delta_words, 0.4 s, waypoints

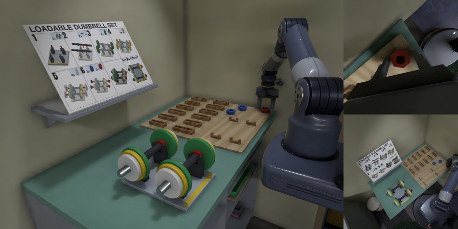R 509 487 1267, 0 100 0, 58 0 -82, 67. Base. Camera 517, -1 37 93, 100 3 0

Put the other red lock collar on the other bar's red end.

R down 2 away 1 close 40 B500500500
